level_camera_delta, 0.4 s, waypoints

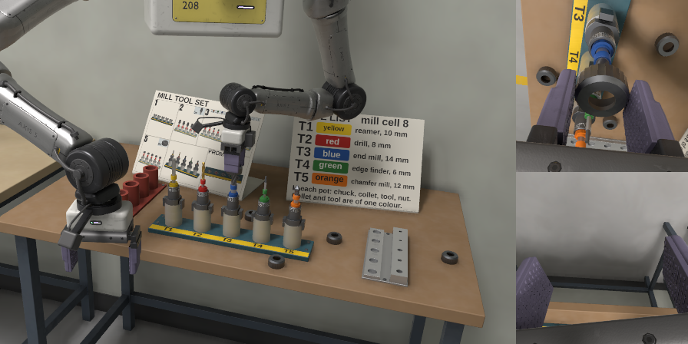R -230 496 781, 0 100 0, -100 0 -2, 94. L -30 516 1309, -1 100 0, 22 0 98, 42. Base. Camera 736, 2 38 93, 100 -6 0

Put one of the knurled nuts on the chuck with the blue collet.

R500500500501499500500 L500530500500501500491 B500500500
